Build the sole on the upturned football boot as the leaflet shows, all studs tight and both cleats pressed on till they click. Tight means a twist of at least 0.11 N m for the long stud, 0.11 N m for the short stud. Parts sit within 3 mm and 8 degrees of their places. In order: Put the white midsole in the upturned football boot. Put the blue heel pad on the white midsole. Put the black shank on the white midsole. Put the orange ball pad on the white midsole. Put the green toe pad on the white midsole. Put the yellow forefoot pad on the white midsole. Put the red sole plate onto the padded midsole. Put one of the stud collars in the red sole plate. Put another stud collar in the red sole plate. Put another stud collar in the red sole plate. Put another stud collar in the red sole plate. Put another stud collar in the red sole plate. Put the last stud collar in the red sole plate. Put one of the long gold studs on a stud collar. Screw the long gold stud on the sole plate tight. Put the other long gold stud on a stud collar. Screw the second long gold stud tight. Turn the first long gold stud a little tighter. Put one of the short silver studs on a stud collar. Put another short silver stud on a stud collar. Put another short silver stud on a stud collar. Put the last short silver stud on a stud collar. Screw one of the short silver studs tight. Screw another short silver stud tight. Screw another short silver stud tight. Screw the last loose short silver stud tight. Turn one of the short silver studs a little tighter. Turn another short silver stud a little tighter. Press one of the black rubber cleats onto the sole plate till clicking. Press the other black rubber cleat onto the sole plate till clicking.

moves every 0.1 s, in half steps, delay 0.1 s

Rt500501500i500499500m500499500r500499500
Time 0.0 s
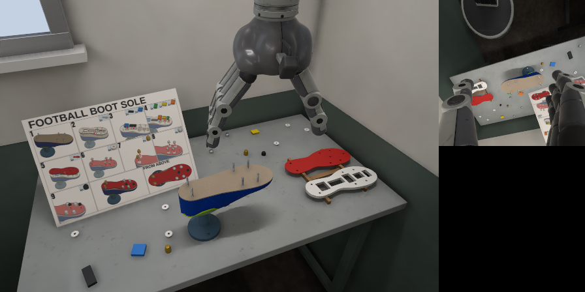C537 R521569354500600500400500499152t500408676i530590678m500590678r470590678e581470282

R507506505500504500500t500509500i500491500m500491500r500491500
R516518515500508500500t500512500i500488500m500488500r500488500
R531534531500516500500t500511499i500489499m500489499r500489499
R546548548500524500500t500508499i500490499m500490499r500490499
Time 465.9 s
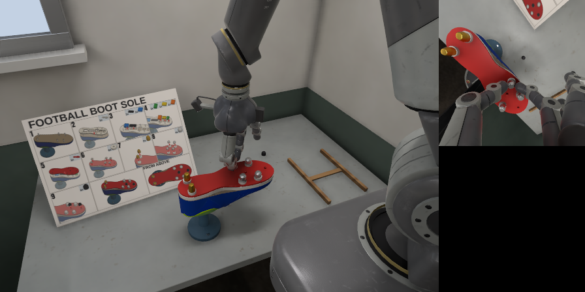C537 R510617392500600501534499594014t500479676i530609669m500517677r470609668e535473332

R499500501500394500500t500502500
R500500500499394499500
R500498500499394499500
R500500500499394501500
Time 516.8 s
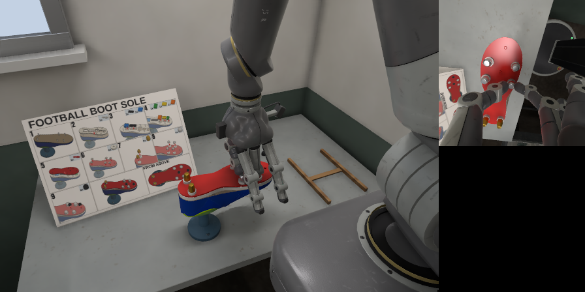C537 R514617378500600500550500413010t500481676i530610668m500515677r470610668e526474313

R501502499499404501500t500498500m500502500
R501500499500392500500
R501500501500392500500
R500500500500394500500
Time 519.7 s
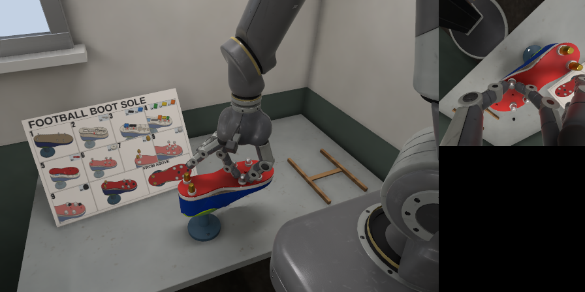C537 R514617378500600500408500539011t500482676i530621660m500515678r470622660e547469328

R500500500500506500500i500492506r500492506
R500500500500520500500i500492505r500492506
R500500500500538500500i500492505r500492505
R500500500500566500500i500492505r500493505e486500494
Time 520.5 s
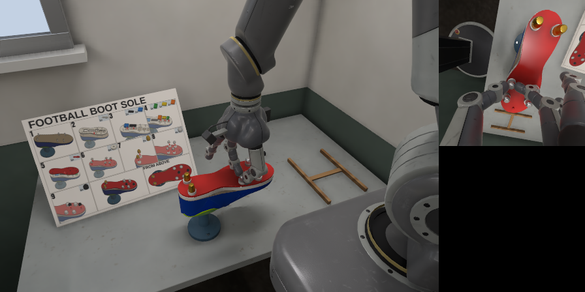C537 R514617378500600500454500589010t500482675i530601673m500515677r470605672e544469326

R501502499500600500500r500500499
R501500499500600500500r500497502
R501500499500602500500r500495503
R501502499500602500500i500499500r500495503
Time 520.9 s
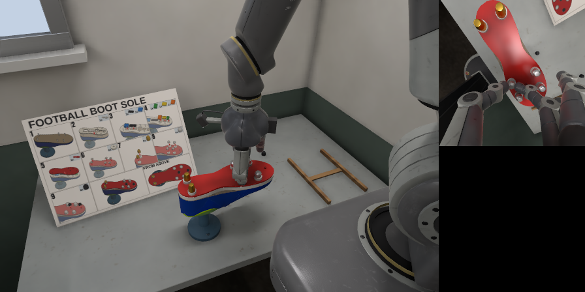C537 R514617378500600500520500598010t500482675i530598676m500515677r470605672e542469325

R501500499500604500500r500498501e481504485
R501500499500606500500
R503502497500606500500t500507498i500498500m500488496r500499500
R503502497500606500500t500503499i500502499m500493498r500501499
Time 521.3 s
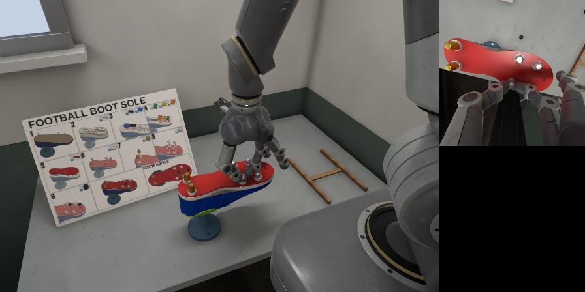C537 R514617378500600500589500545009t500482675i530596676m500515677r470601674e538470322

R501502499500606500500i500508496m500494498r500503498
R500502497501606499500i500511495r500506496
R500502497500606497500t500505498i500510495r500506496
R500502497500606500500i500506496r500506497
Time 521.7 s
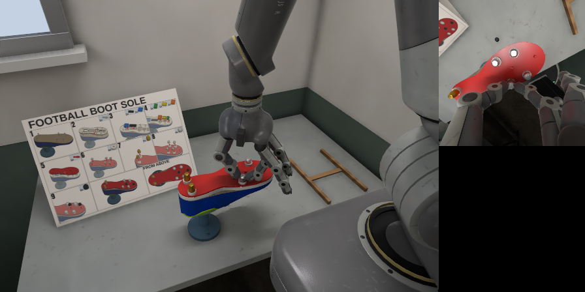C537 R514617378500600500594500466010t500481676i530602673m500515678r470603672e534471318

R500502500500606500500i500504497r500504498e455518471
R500500500500574500500r500502498
R500500500500530500500r500501499
Ri500501499
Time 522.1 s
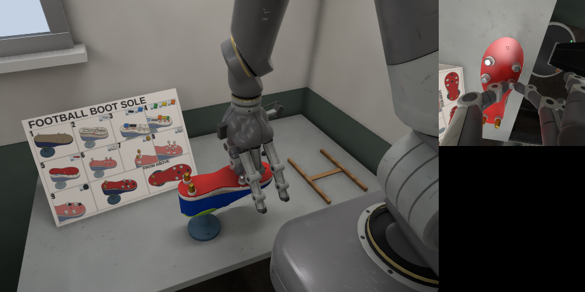C537 R514617378500600500548500412010t500481675i530609669m500515678r470609669e526474313

hold
R499502499m500495498
R499502499500484500500t500502499m500498499
R500502500500466500500t500499500m500501500
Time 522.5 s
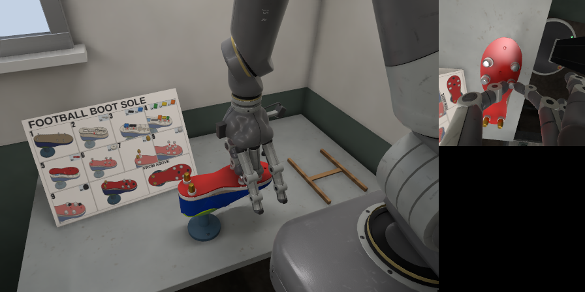C537 R514617378500600500545500411010t500481675i530610668m500515678r470610668e526474313

R501502499500438500500t500498500m500502500
R501500499500410500500i500500501
R501500499500398500500
R500500500500396500500
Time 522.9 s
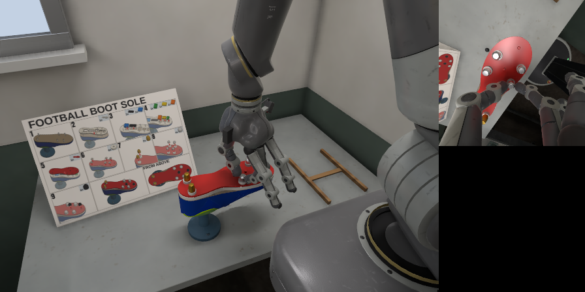C537 R514617378500600500580500440014t500479676i530610668m500516678r470610668e531472316

R500500500500394500500
R500500503500394500500i500499500
R500500503500394500500
R501500501500394500500
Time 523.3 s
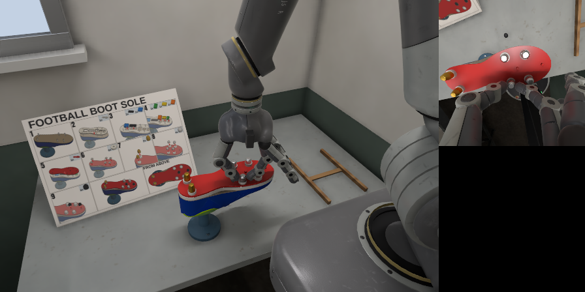C537 R514617378500600500599500517015t500479676i530609669m500517678r470610668e537471321

R500498500500394500500
R499500501500396500500t500501500m500499500
R499500501500396500500
R499500501500394500500
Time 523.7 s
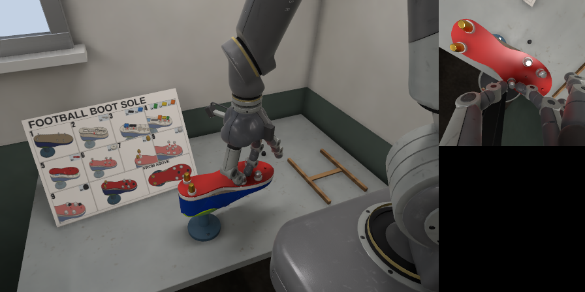C537 R514617378500600500555500583015t500479676i530609668m500517678r470610668e541470324

R500500500500396500500
R500500500500398500500
R499500499499400499500
R499500499499400499500
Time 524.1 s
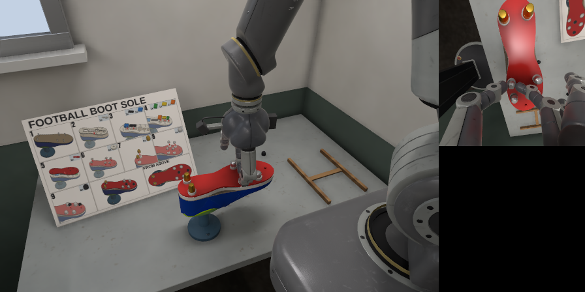C537 R514617378500600501478499598015t500480676i530609668m500517678r470610668e544469326

R500500500500400500500m500498499
R500498500500400500500
R501498499500418500500
R500500500500460500500
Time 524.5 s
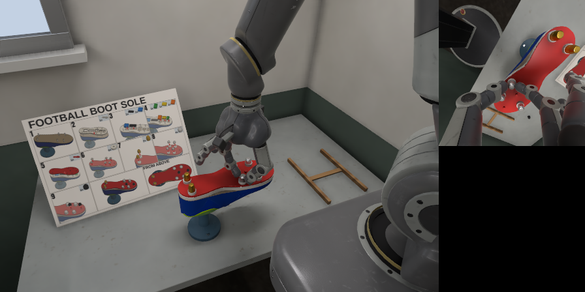C537 R514617378500600500416500555014t500480676i530609668m500517678r470610668e546469328

hold
hold
Ri500515488m500500501r500514489
Rt500503499i500513490m500495499r500512491
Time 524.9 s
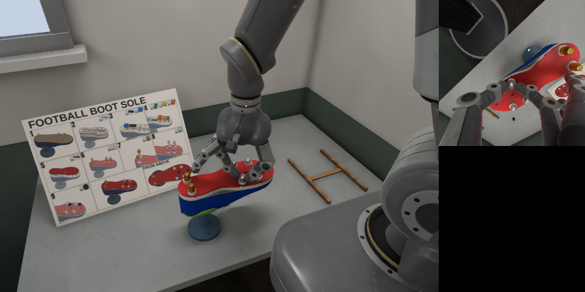C537 R514617378500600500408500539014t500480676i530609668m500516677r470610668e547469328

Rt500507498i500504497m500490497r500503498
Rt500509497i500495504m500487495r500492506
R501500499i500492506m500488495r500492506
Rt500509497i500492505m500487495r500492506
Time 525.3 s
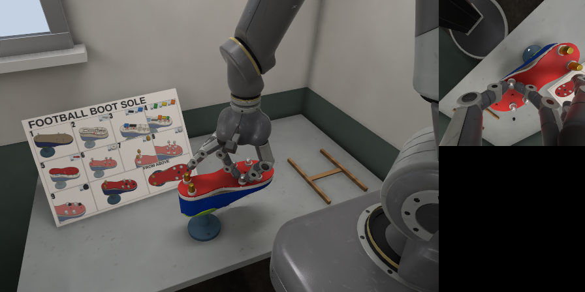C537 R514617378500600500408500539010t500481675i530618662m500515677r470617663e547469328

R500500500500504500500i500492505r500492505
R500500500499516501500t500506498i500492505m500490496r500492505
R500500500499532501500t500503499i500496503m500494498
R501502501500562500500e486500494
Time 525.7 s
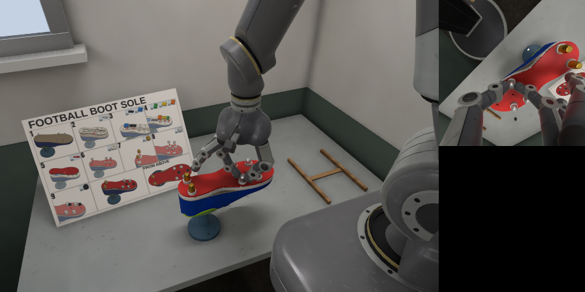C537 R514617378500600500409500542009t500482675i530609668m500515677r470608669e547469328

R501502501500588500500i500501500r500501499
R500502500500598500500i500502499r500503498
R503502500500600500500
R503502500500602500500i500502499r500503498
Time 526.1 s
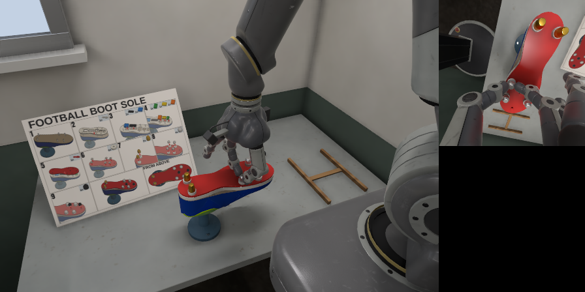C537 R514617378499600500451500587010t500482675i530607669m500515678r470606670e545469327

R501502499500602500500
R501500499499600499500
R501500499500602500500
R501502499500604500500i500501500r500501499
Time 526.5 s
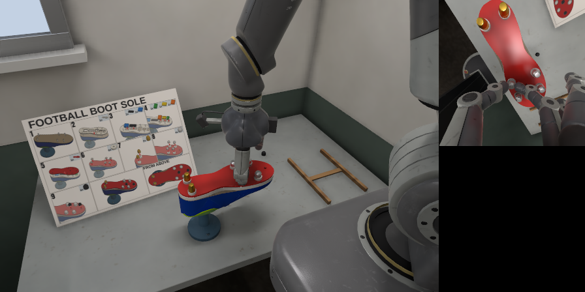C537 R514617379500600500526500597010t500482675i530610668m500515678r470609669e542469325

R503502497500604500500
R501500499500604500500
R501500499500606500500i500501499r500501500e477506483
R501502499500606500500i500502498
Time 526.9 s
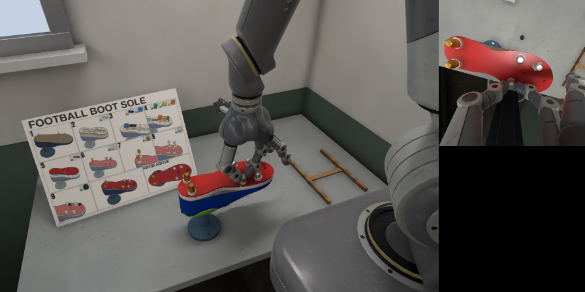C537 R514617378500600500582500557010t500482675i530611668m500515677r470610668e540470323

R500502497500606500500
R501502499500606500500i500499500m500495498
R500502500499606499500
R499502499499606499500
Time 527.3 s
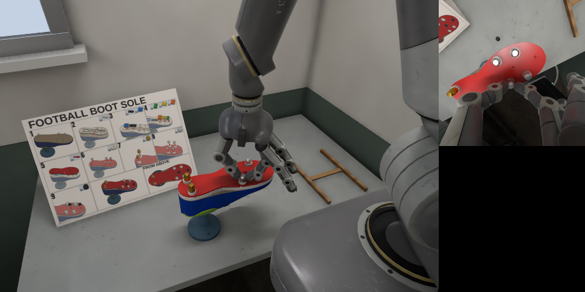C537 R514617378500600500595500469010t500481675i530612667m500514677r470611668e534471319

R500502500501606499500
R500502500501582499500
R500502500500538500500
hold
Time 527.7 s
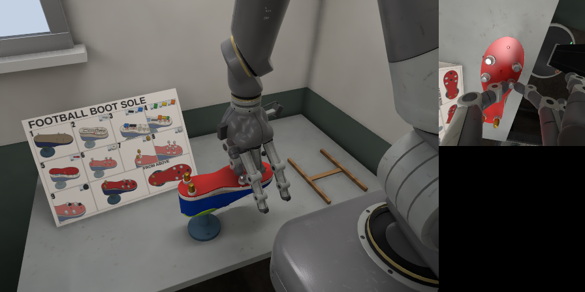C537 R514617378500600500549500413010t500481675i530610668m500514677r470611668e527474314

hold
hold
R500502500500478500500t500502499m500498499
R501502499500456500500t500501500m500500501
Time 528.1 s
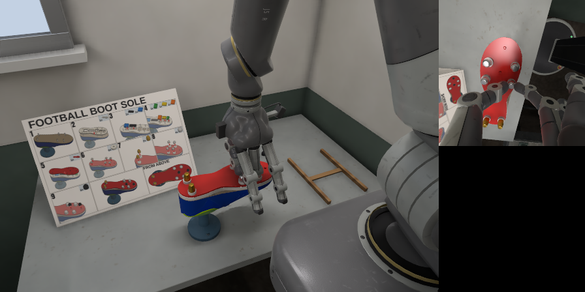C537 R514617378500600500545500411010t500482675i530610668m500514677r470611668e526474314

R501502499500428500500t500498500m500501500
R500502500500404500500m500501500
R500502500500392500500
R501500501500392500500
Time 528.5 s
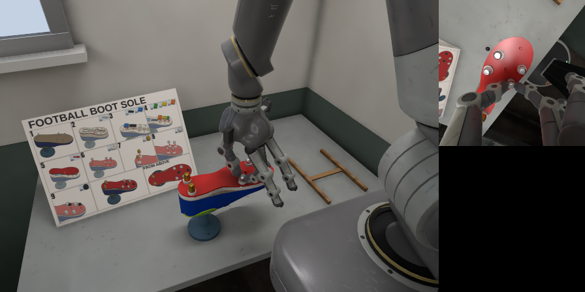C537 R514617378500600500583500444013t500480676i530610668m500516678r470611668e532472317

R500500500500394500500
R500500500500394500500t500501500
R500500500500394500500
R499498501500394500500
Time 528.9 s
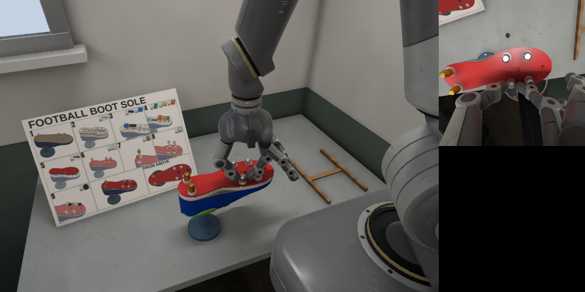C537 R514617378500600501597500523014t500479675i530610668m500517678r470611668e538470321

R499498501500394500500
R499500501500396500500m500499499
R499500501500396500500
R499500501500396500500m500498499
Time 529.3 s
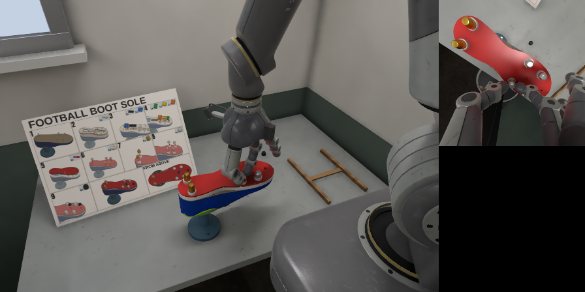C537 R514617378500600501550499587014t500480675i530610668m500517678r470611668e542470324

R500500500499396499500
R499500499499398499500
R499500499499400501500
R500500500499400501500
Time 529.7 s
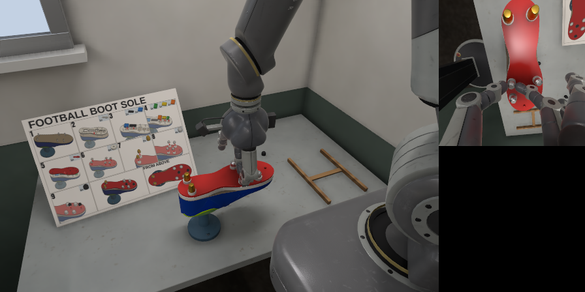C537 R514617378500600500473500596014t500480675i530610668m500517677r470610668e544469327

R501500501500400500500m500498500
R500500500500400500500
R500500500500430500500m500498500
R500500500500472500500t500501500
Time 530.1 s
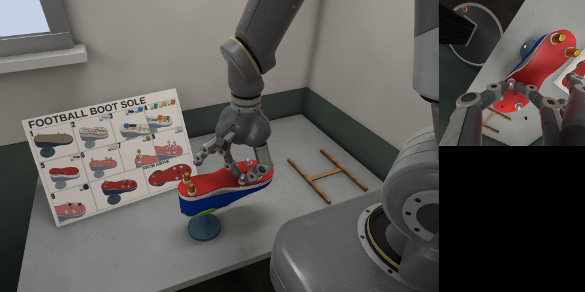C537 R514617378500600500413500550013t500480676i530610668m500516677r470610668e547469328

hold
hold
Rt500502499i500514490m500498499r500514489
Rt500505498i500510493m500493497r500510493
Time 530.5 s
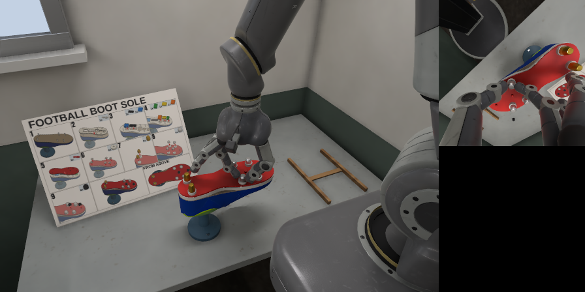C537 R514617378500600500408500539013t500480676i530611667m500516677r470611668e547469329

Rt500509497i500499501m500488495r500499500
Rm500487495r500492506
Ri500492506m500490496
R500502500500502500500t500503499i500492505m500496499r500492505
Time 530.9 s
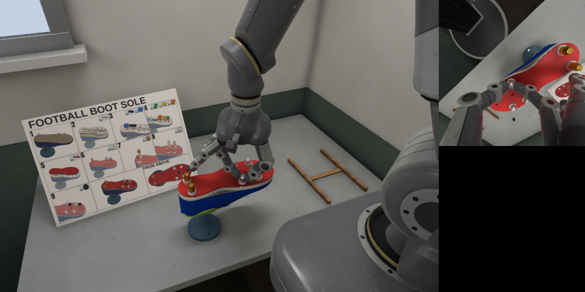C537 R514617378500600500408500539009t500482675i530614666m500514676r470613666e547469329

R500502500500508500500i500495503r500494504
R500500500500520500500r500496502
R500500500500540500500t500503499r500501500e490500492
R500502500500570500500i500501499r500502499
